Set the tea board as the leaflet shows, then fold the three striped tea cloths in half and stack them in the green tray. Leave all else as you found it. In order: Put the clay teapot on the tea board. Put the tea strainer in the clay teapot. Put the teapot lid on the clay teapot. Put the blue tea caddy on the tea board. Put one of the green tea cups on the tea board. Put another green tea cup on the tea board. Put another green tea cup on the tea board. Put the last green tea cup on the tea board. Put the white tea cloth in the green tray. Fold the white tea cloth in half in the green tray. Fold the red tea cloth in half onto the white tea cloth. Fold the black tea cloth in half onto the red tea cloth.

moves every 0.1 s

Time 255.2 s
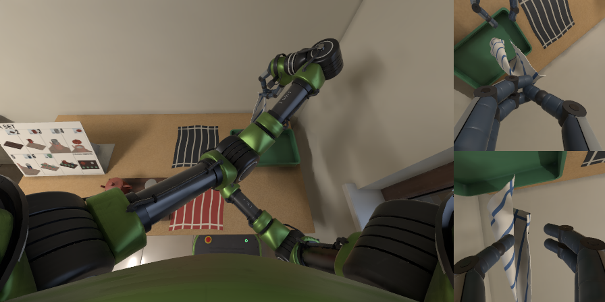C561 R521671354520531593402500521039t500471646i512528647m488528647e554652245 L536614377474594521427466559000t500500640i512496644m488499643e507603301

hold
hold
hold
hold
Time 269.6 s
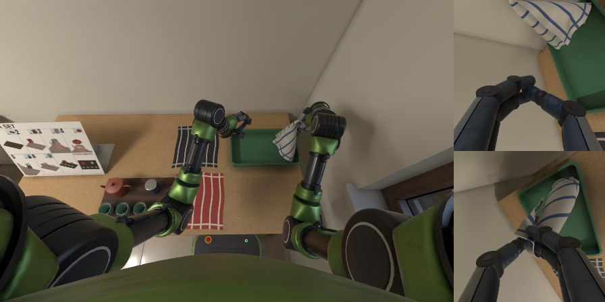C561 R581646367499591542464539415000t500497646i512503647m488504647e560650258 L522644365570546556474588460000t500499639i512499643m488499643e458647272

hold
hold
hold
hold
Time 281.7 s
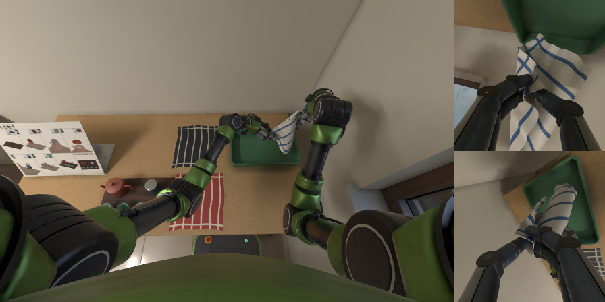C561 R578632368499591542464539415000t500497646i512503647m488504647e561648268 L554671367584551481514513598000t500503645i512496647m488496647e466641283

R500503500 L484488498517494511500
R500504499 L484488498517494511500
R500504499 L484488498517495511500
R500504499 L485488498517495511500
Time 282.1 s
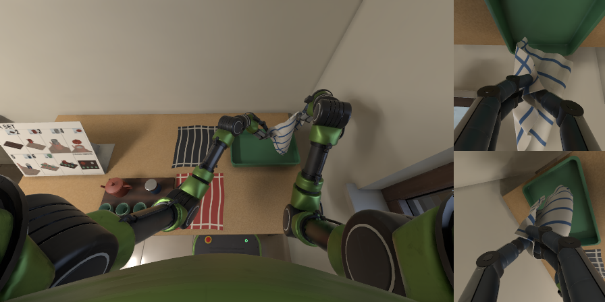C561 R578634368499591542464539415000t500497646i512503647m488504647e561648267 L549668367577564497507495600000t500503645i512496647m488495647e464644276

R500505500 L485487498516495512500
R500505500 L485486498514494513500
R500506500499499500500 L485484498511495515500
R500506499 L484483499508495517500
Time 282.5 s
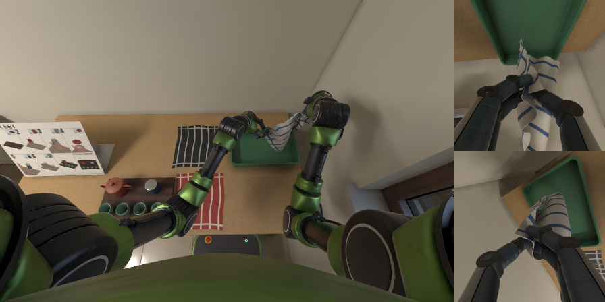C561 R578636368499591542464539415000t500497646i512503647m488504647e561649266 L544664367566574512503481598000t500503645i512496647m488495647e463646271

R500506499 L484480499505495519500
R500507499499500499500 L484479499504494520500
R500507500499500499500 L484479500504494520500
R500507500498499499500 L485479499504494520500
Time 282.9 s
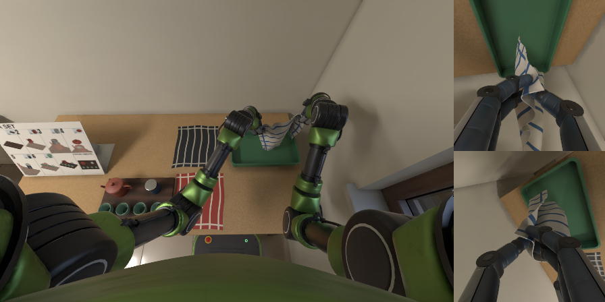C561 R579638368500591541464538415000t500497646i512503647m488504647e561649265 L538658367548586520502477597000t500503645i512496647m488496647e465645272

R500507500 L485479500504494520500
R500508500 L485478499504494521500
R500508500499500500500 L485479499504495520500
R500508499499500500500 L486480499504495520500
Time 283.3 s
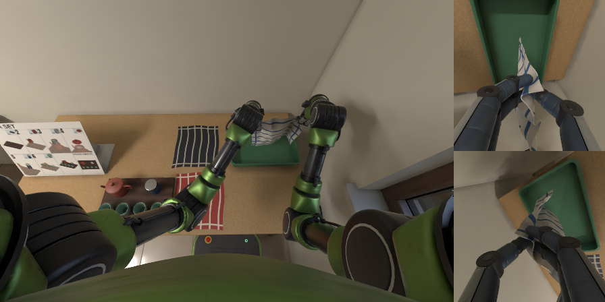C561 R579641369500592539465537414000t500497646i512503647m488504647e561649264 L533651368527593526501473596000t500503645i512496647m488496647e470643275

R500507499499500500500 L486482499503495518500
R500506499 L488483500503495516500i500525486
R499505500499499500500 L489486500502496514500
R499504500 L491488499502497512500
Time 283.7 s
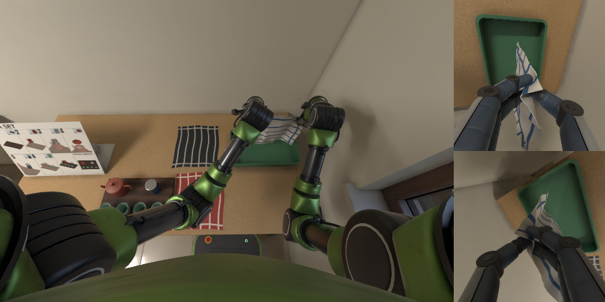C561 R579643369499592538465536413000t500497646i512503647m488504647e561649264 L529646368508595529501470595000t500503645i512496647m488496647e474641277

R499503499 L493490499502498510500
R499502499499500500500 L494493499501498507500
L496495499501499504500
R499500499
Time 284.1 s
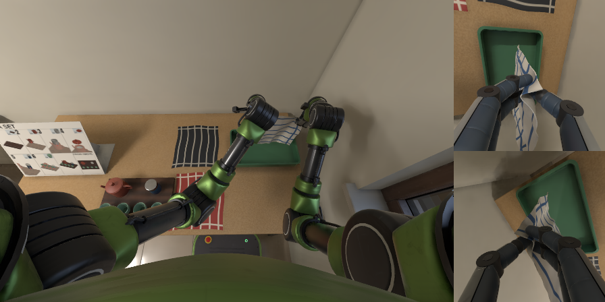C561 R579644369499593537465535413000t500497646i512503647m488504647e561649264 L527644368500595531502469595000t500503645i512496647m488496647e477640278

hold
hold
hold
hold
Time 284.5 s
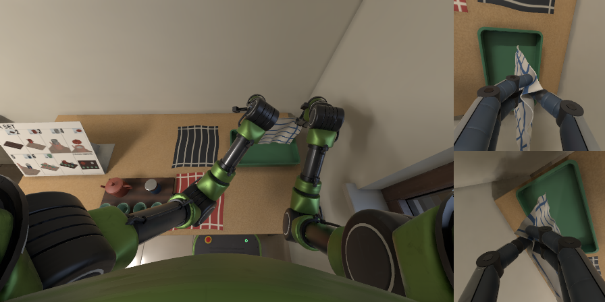C561 R579644369499593537465535413000t500497646i512503647m488504647e561649264 L527644368500595531502469595000t500503645i512496647m488496647e477640278

hold
hold
hold
hold
hold
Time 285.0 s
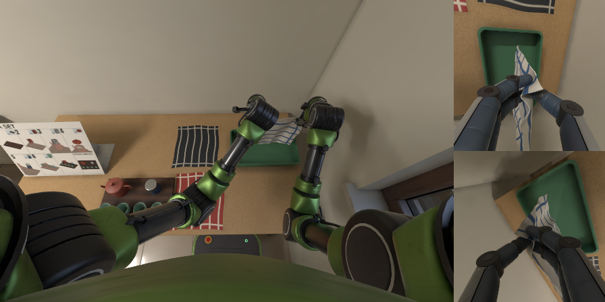C561 R579644369499593537465535413000t500497646i512503647m488504647e561649264 L527644368500595531502469595000t500503645i512496647m488496647e477640278

hold
hold
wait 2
R499499496 L499499496
R499499492 L498499492
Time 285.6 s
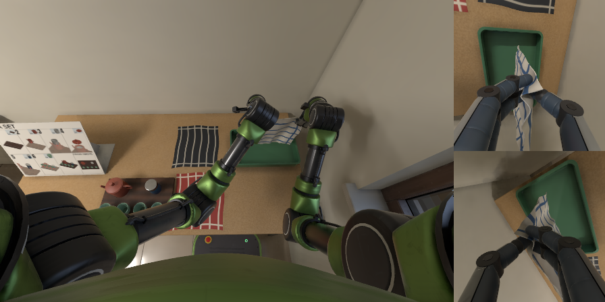C561 R579644369499593537465535413000t500497646i512503647m488504647e561649264 L527644368500595531502469595000t500503645i512496647m488496647e477640278

R499499486499500500500 L498499486
R499499481498501500500 L498499481499500501500
R499499474497501500500 L498499474
R499499469496502500500 L497499469498500501500
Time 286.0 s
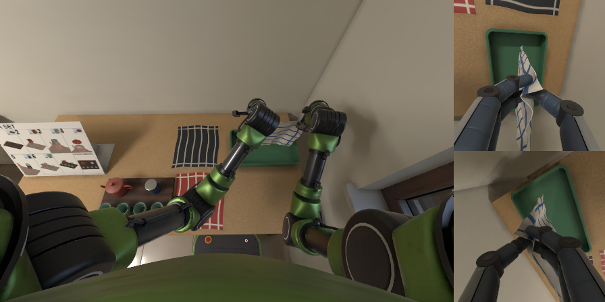C561 R579644363499594535465533412000t500497646i512503647m488504647e560650260 L527644361500595530502470595000t500503645i512496647m488496647e476641275

R499499464496502500500 L497499464498500500500
R499498461496502500500 L497499461
R500499459495501500500 L496500459498500500500
R500499458495501501500 L496500458498500500500
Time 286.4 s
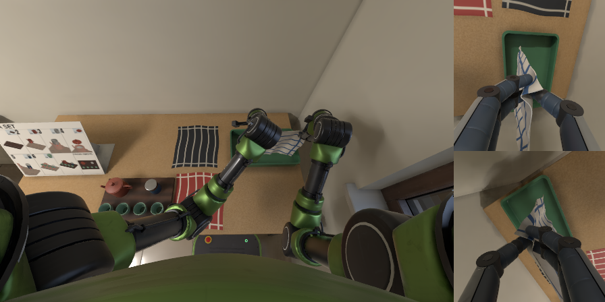C561 R579644350500595531463529412000t500497646i512503647m488504647e559651253 L526644349500596529502471596000t500503645i512496647m488496647e474644269

R500502459495502501500 L496502458497500500500
R499506461494502501500 L497507461
R499516469494502500500 L497516469496500500500
R499526480494501500500 L498526480495500500500
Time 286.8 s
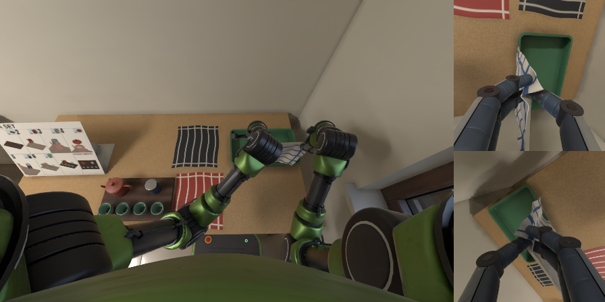C561 R579647339499597525461523411000t500497646i512503647m488504647e557652245 L526647338500597526502474597000t500503645i512496647m488496647e470647263

R499533494494500500500 L498533494494500500500
R500536507495500500500 L498536506495499500500
R500534517496500500500 L498535517496499501500
R500532524 L499532524497500500500
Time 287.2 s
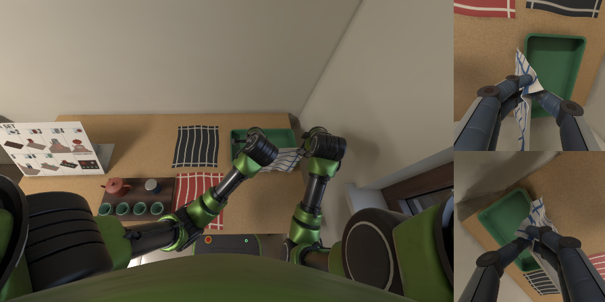C561 R580659341499598520461518410000t500497646i512503647m488504647e557652241 L526658340500598520502480598000t500503645i512496647m488496647e467648262

R499529527498500499500 L499530528
R499527529 L498528530499500500500
R499526529498500500500 L498527530499500500500
R499526530 L498526531499500500500
